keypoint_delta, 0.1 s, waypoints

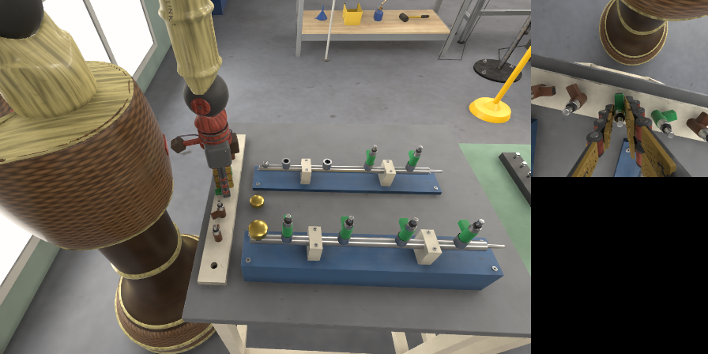R -117 587 464, 0 100 0, -23 0 97, 17. Base. Camera 631, -2 76 65, 100 2 0

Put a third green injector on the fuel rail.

R501480500496500516504500483 B501500500
